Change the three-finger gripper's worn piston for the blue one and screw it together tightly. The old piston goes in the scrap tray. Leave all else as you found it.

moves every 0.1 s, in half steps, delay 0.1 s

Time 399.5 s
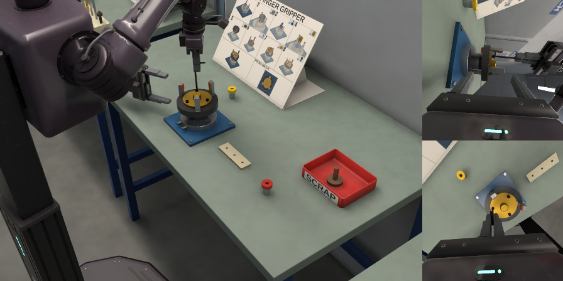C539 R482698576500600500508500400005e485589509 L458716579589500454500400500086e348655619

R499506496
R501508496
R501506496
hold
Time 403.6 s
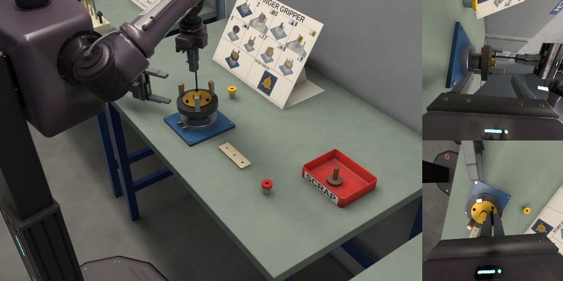C539 R479698576500600500526500596005e491595508 L458716579589500454500400500086e348655619

R500498492500384500500e478472502
R500498492502384499500e476474503
R502498493502384501500e480480504
R504498493501384502500e488490503
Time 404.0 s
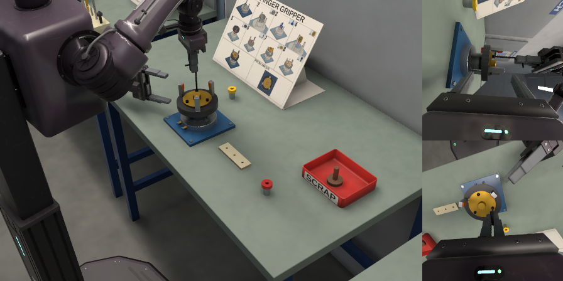C539 R479698575500600500442500582005e486589508 L458716579589500454500400500086e348655619

R505500495500384500500e495498504
R505500495502384499500e499502502
R505498496500384500500e497500503
R505498496500384500500e497502505
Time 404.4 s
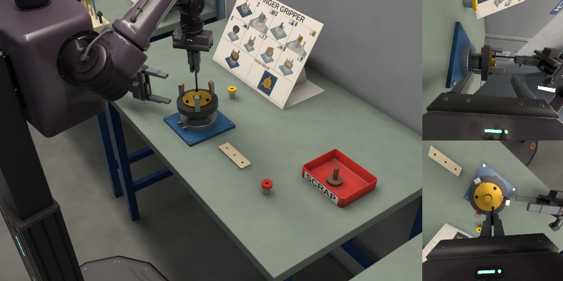C539 R480698575500600500400500507005e485588507 L458716579589500454500400500086e348655619

R504498499500384500500e502506506
R504498499500384500500e505510505
R502500499500384500500e507512504
R502498501502384499500e505512505
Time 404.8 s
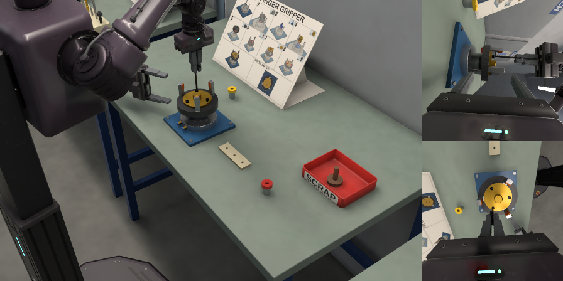C539 R481698575500600500431500427005e486589508 L458716579589500454500400500086e348655619

R502498501500384500500e500506506
R501500502500392500500
R498502501500432500500
R498502499500476500500
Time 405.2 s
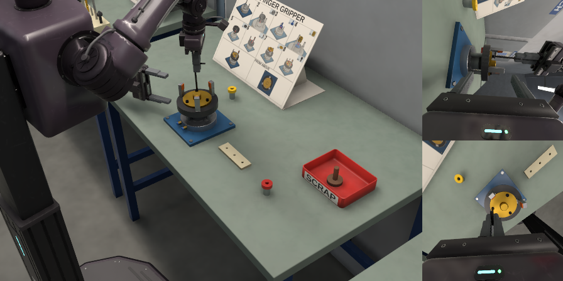C539 R482698576500600500506500400005e485589509 L458716579589500454500400500086e348655619

R501504496
R501508496
hold
hold
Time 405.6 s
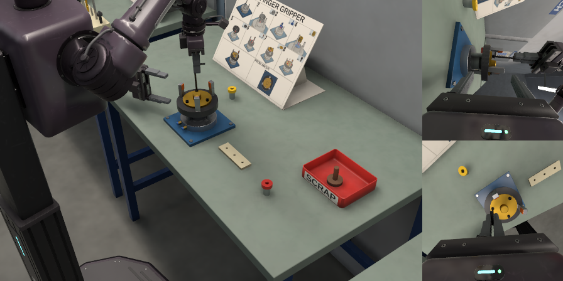C539 R482699576500600500510500400005e485589509 L458716579589500454500400500086e348655619

hold
R499500496502548499500e524526497
R500500494500598500500
R500500492501616502500
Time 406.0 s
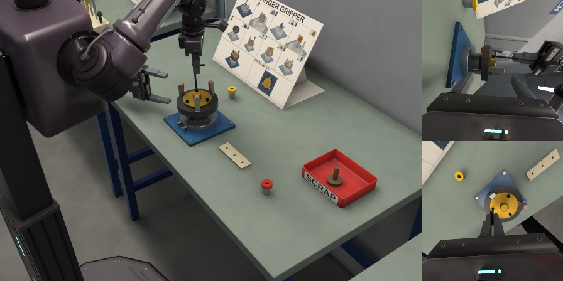C539 R481699576500600500474500403005e489593508 L458716579589500454500400500086e348655619

R498500492502618501500
R496500493500616500500
R496500495500616500500
R496500495500616500500
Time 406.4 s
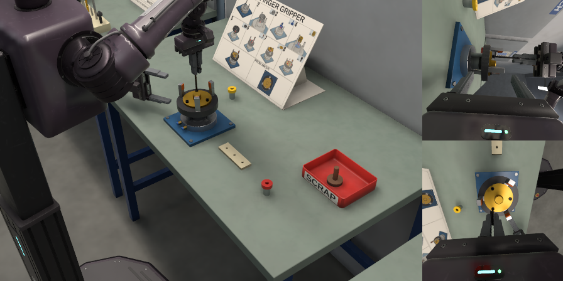C539 R481699575500600500409500459005e495600507 L458716579589500454500400500086e348655619

R495500495500616500500e513526502
R495500497502616499500
R495500497502616499500
R496500499500616500500e505520505
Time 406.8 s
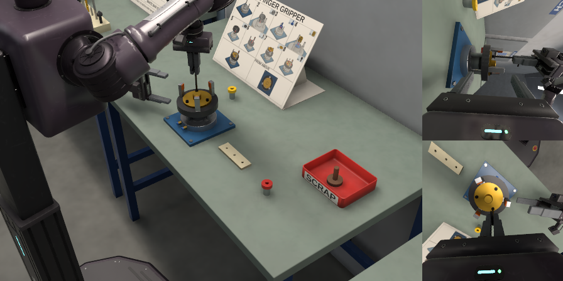C539 R480699575500600500410500545005e498606506 L458716579589500454500400500086e348655619

R496500501500616500500e496504507
R496500501500616500500e496502507
R499500502500616500500e496502507
R501500502500616500500e496504507
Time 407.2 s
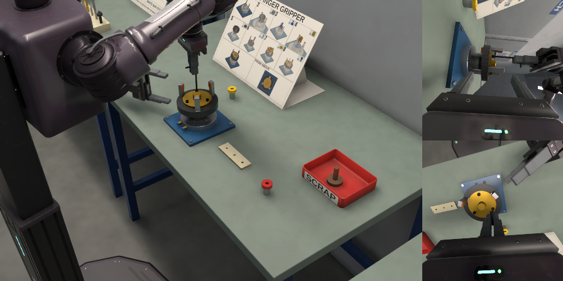C539 R479699576500600500478500598005e498606507 L458716579589500454500400500086e348655619

R501500502500616500500e494500508
R501500502501616498500e496502507
R502500501499616498500e496504507
R504500501500618500500e495500505
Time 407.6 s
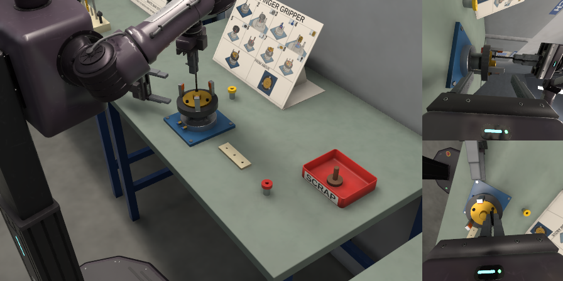C539 R479699577500600500561500579005e497607508 L458716579589500454500400500086e348655619

R504500501500618500500e499504504
R506500498500616500500e497500505
R506500498502614499500e499502502
R505500496501616498500e501504502
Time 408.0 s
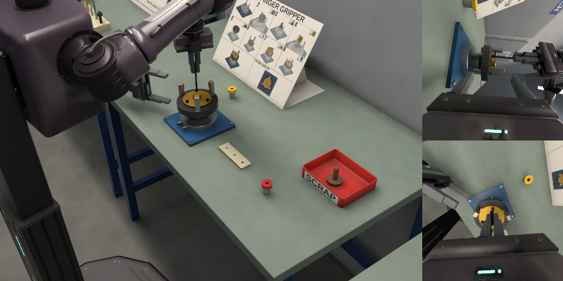C539 R480699577499600500600501502005e497606508 L458716579589500454500400500086e348655619

R505500496499608498500
R503494497500568500500e502508501
R501488498500516500500
R497486497502454499500
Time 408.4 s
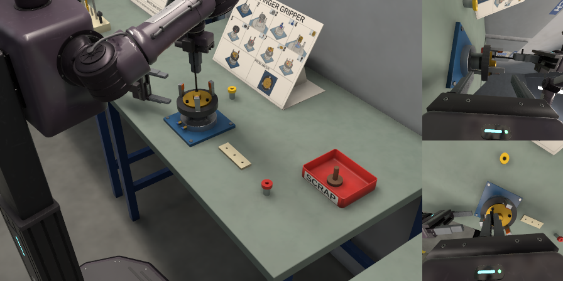C539 R481698577500600499589500454005e498607508 L458716579589500454500400500086e348655619

R495492497502406499500
R495498495500388500500e483472505
R495500495500384500500
R495498495500384500500
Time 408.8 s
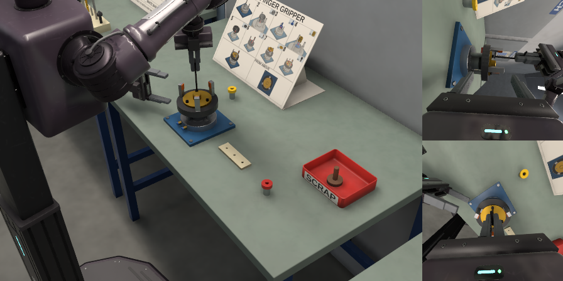C539 R480698577500600500595500530005e495601508 L458716579589500454500400500086e348655619

R495498495500384500500
R496498493502384499500
R498498492502384499500
R500498492500384500500e478472502
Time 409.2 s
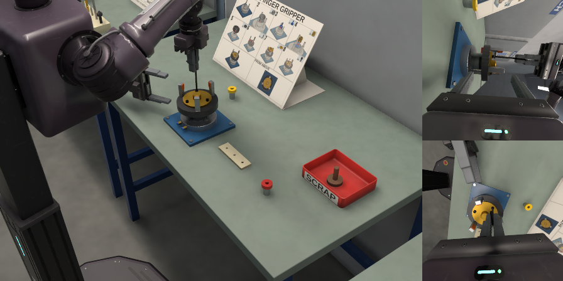C539 R479698577500600500537500593005e492596508 L458716579589500454500400500086e348655619

R500498492500384500500e473470506
R500498492500384500500
R500498492500384500500e488488501
R502498493501384502500e490492503
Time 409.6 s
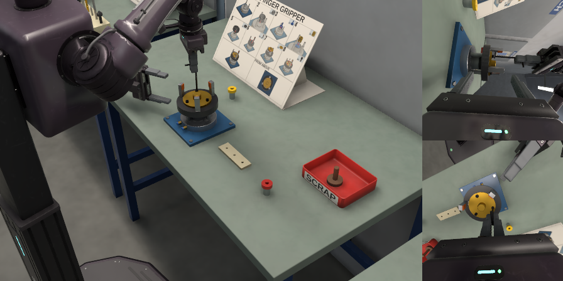C539 R479698575500600500442500582005e487590508 L458716579589500454500400500086e348655619

R505500495501384502500e494494502
R505500495502384499500e494496502
R505500495502384499500e494496502
R503498497500384500500e497500503
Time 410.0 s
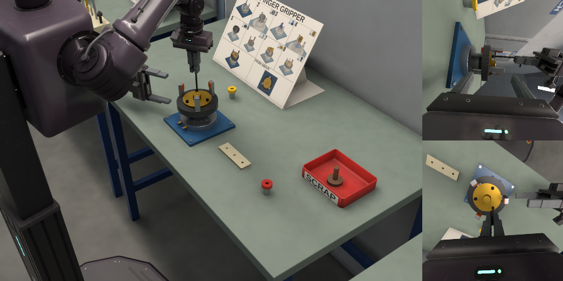C539 R480698575500600500402500518005e485588508 L458716579589500454500400500086e348655619

R503498497500384500500e501506504
R505498496500384500500e505508503
R506498498500384500500e505508505
R502498501500384500500e502508506
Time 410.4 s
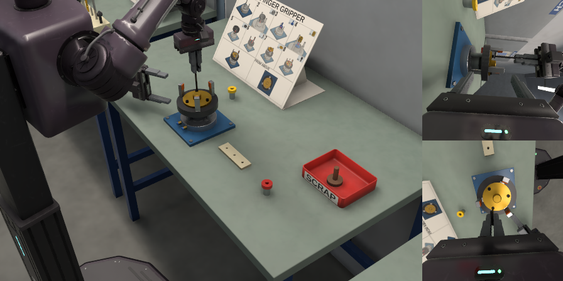C539 R481698575500600500424500435005e486589508 L458716579589500454500400500086e348655619

R502498501500384500500e502508506
R501498502500384500500e504510505
R501500502500390500500
R499502498500432500500
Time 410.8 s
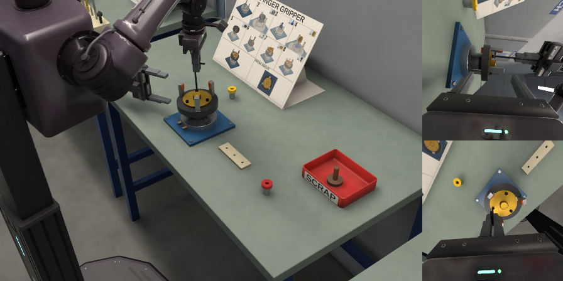C539 R482698576500600500500500400005e486590508 L458716579589500454500400500086e348655619

R499502496
R499506496500496500500
R501508496
R501506498
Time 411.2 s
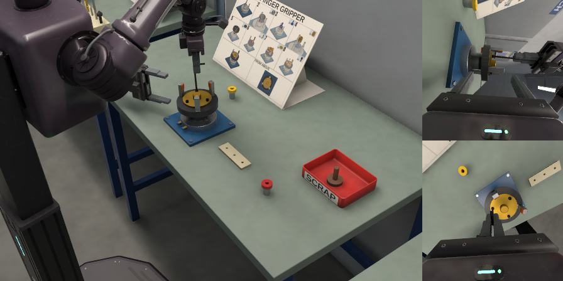C539 R481699576500600499511499401005e485590509 L458716579589500454500400500086e348655619

hold
hold
R500500494502548499500
R500500492502596499500
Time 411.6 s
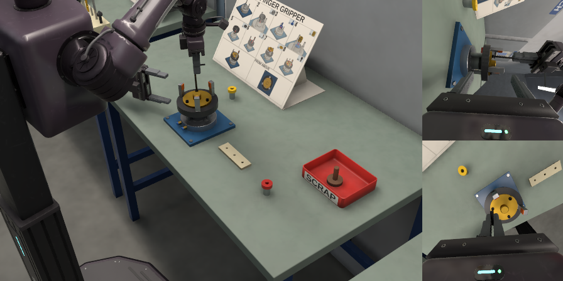C539 R481699576500600500496500400005e486591509 L458716579589500454500400500086e348655619

R500500492500610500500
R498500494500612500500
R498500494500612500500
R496500495502612499500
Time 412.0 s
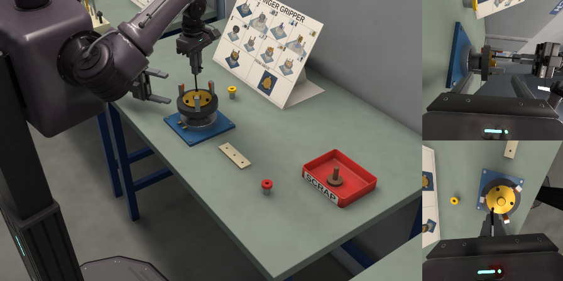C539 R481699575500600499423500437005e493597507 L458716579589500454500400500086e348655619

R496500495502614499500
R496500495500612500500
R495500497501612502500
R496500499500612500500e511526503
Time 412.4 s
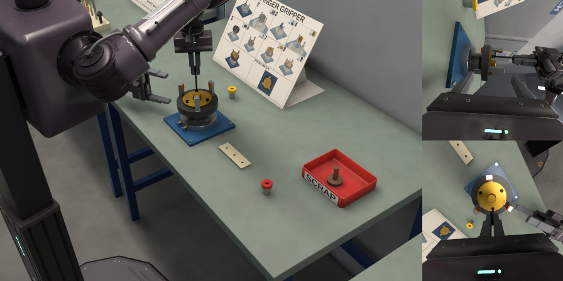C539 R480699575500600500402500517005e497604506 L458716579589500454500400500086e348655619

R496500499500612500500
R496500499500612500500e500510506
R496500501502612499500e498506507
R498500501499612498500e494500508
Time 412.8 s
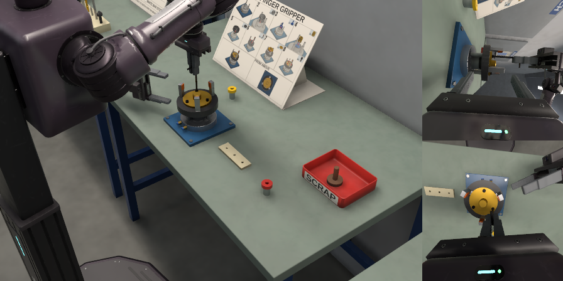C539 R479699575500600500448500586005e498607507 L458716579589500454500400500086e348655619

R499500502500612500500e493500510
R501500502500612500500e496502507
R501500502499612498500e494500508
R502500501499612498500e496504507
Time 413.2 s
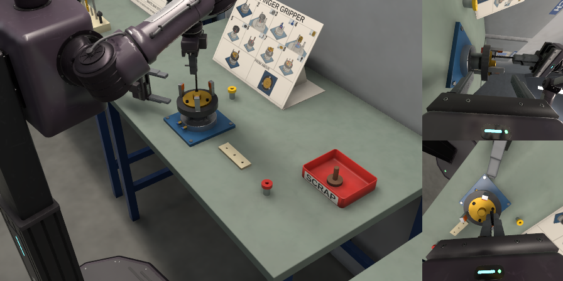C539 R479699576500600500530501595005e497606508 L458716579589500454500400500086e348655619

R502500501500612500500e497502505
R504500501502604499500e499504504
R502494499502564499500
R501488498500516500500
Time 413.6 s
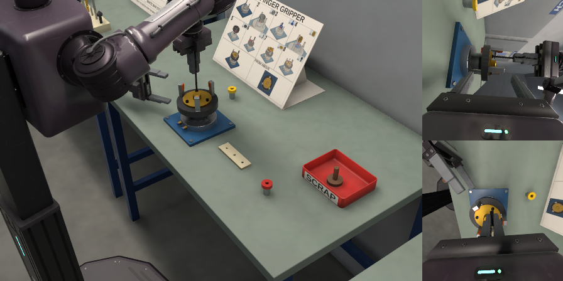C539 R480699577500600500584500553005e498607508 L458716579589500454500400500086e348655619

R499488496500456500500
R496494493502410499500
R495498491502392499500
R498498492500388500500
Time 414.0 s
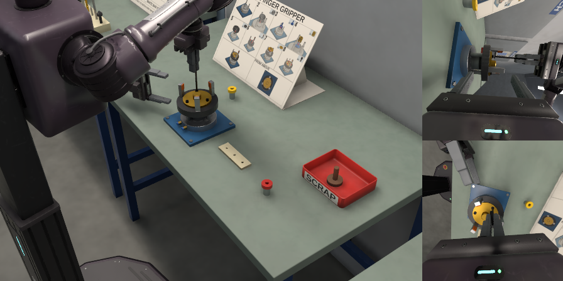C539 R479698577500600500544500590005e496603507 L458716579589500454500400500086e348655619

R498498492500388500500
R500498494502388499500
R502498491502388499500e480470502
R502498491500388500500e476468503
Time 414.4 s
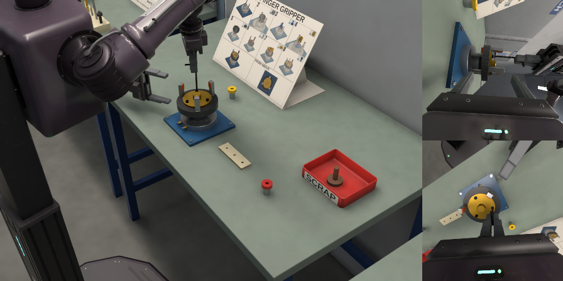C539 R479698576500600500461500592005e493597507 L458716579589500454500400500086e348655619

R502498493500388500500e476472505
R502498493500388500500
R505498495502390499500
R505498496502388499500e488490503
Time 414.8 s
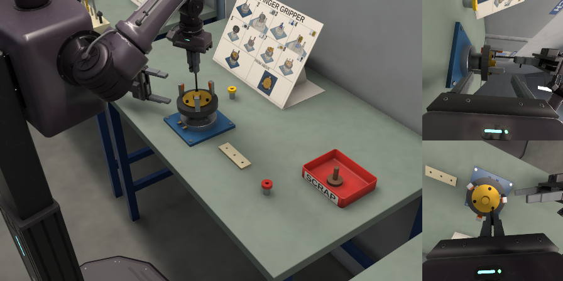C539 R480698575500600500405500532005e488591507 L458716579589500454500400500086e348655619

R505498496500388500500e499504504
R503500497500388500500e503508503
R504500499500388500500e503506503
R504498499500388500500e498504507
